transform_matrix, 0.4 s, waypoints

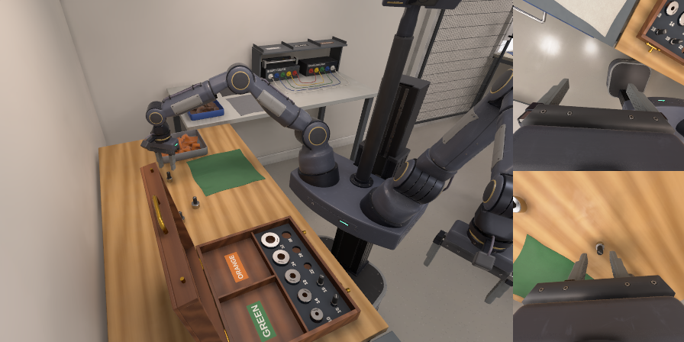R 492 -560 82, 0 1 -100, 50 -87 0, 41. L 346 396 224, 0 0 -100, 0 -100 0, 110. Base. Camera 917 352 772, -57 -56 -60, -71 70 2
right matrix: 0.866 0.499 0.001 0.492 0.499 -0.866 0.006 -0.560 0.003 -0.005 -1.000 0.082; gripper: 0.041
left matrix: 1.000 0.000 -0.002 0.346 0.000 -1.000 -0.001 0.396 -0.002 0.001 -1.000 0.224; gripper: 0.110
base: 0.000 0.000 0.000

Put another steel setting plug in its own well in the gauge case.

right matrix: 0.867 0.499 0.005 0.494 0.499 -0.867 -0.004 -0.563 0.002 0.006 -1.000 0.067; gripper: 0.036
left matrix: 1.000 0.000 -0.001 0.346 0.000 -1.000 -0.001 0.396 -0.001 0.001 -1.000 0.224
